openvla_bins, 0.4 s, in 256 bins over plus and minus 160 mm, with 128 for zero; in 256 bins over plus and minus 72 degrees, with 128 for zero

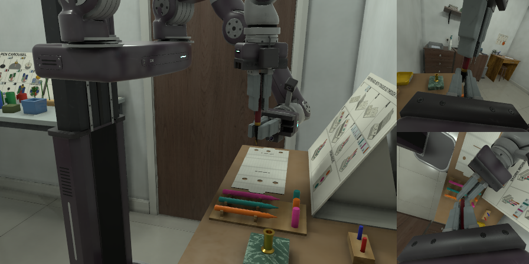R 125 -59 664, 1 96 29, 97 -8 24, 11. L 126 -2 683, -60 24 -77, -80 -18 57, 12. Camera 1170, 0 -96 -29

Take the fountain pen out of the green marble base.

128 128 128 128 119 125 0 128 128 128 128 128 128 0
